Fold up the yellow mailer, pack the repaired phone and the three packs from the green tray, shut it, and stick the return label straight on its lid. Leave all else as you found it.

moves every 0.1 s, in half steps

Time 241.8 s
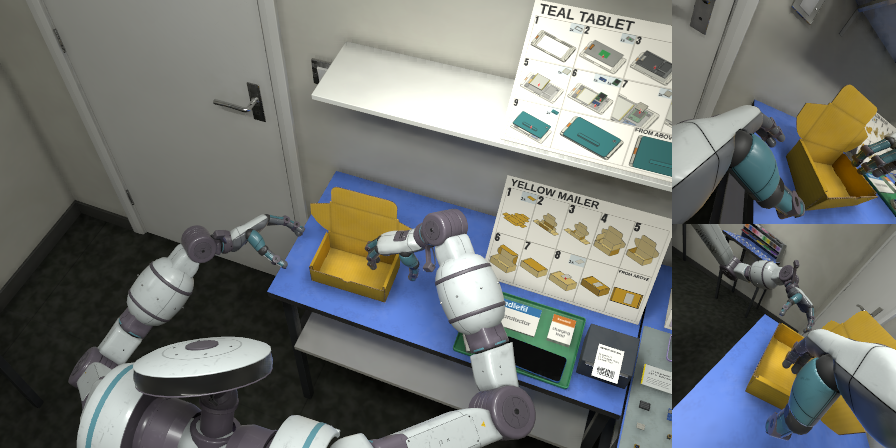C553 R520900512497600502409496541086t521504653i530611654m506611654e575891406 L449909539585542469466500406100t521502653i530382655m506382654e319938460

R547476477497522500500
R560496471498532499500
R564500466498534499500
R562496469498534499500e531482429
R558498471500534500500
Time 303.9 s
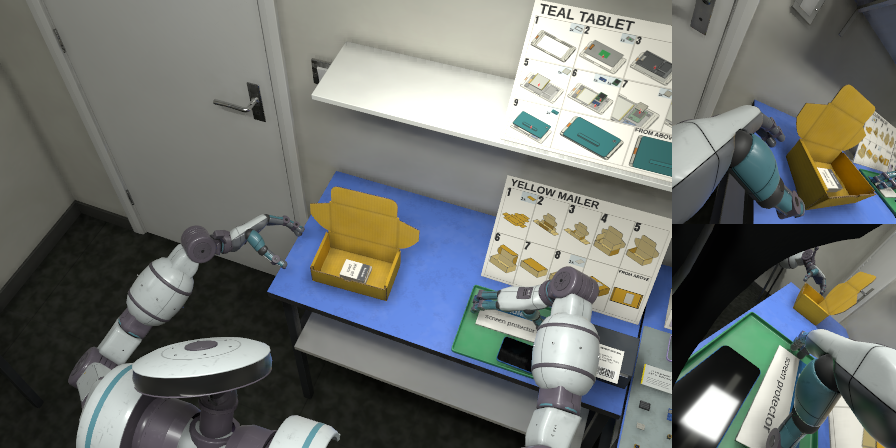C553 R595924484500600508408497538119t521462636i530653637m506649646e587888371 L449909539585542469466500406100t521502653i530382655m506382654e319938460

hold
hold
Rm500487505
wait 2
Rt500501501i499499501m500492502
Rt500507504i499495502m501489502
Rt500513508i499491505m501486503
Rt500514508i500490504m501485504
R503512500501500493500t500508505i500496502m500486504
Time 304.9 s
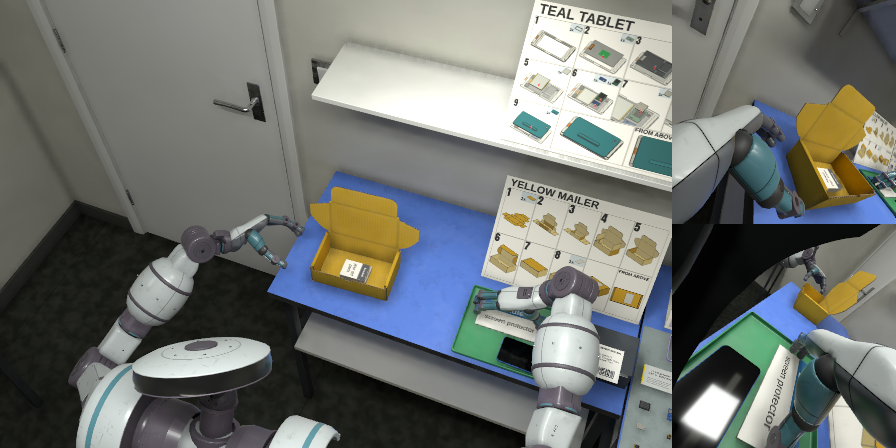C553 R596924484501600508408498538119t521468640i529646640m505649645e587888371 L449909539585542469466500406100t521502653i530382655m506382654e319938460

R501514498505500494500t500503502i500501500m500488504
R500514497508500494500t500498499i500504499m500489504
R498512499508500494500
R500512500508500494500m501490503
R499510502510500495500
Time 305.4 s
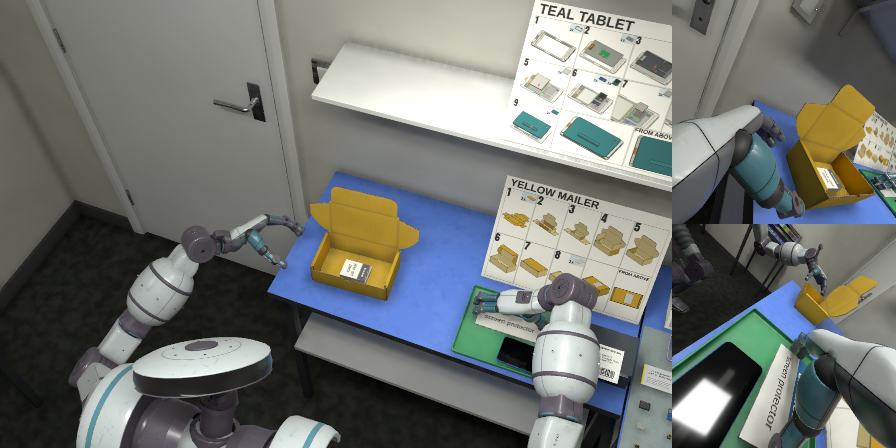C553 R596924484504599517408497538119t521466640i529650639m505648645e587888366 L449909539585542469466500406100t521502653i530382655m506382654e319938460

R499510502510500495500
R500510500510500495500t501502501i500498501m500489504
hold
R502508501
R500508503500500500500
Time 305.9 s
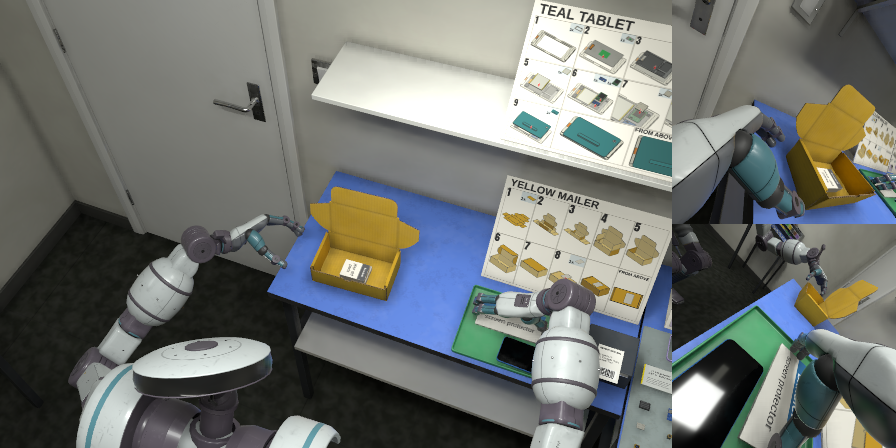C553 R595924484506597522407497538119t521466640i529649640m505647646e588887361 L449909539585542469466500406100t521502653i530382655m506382654e319938460

Re501496498
hold
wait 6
R500506500
R500502500
R499500502i500498501m500490504
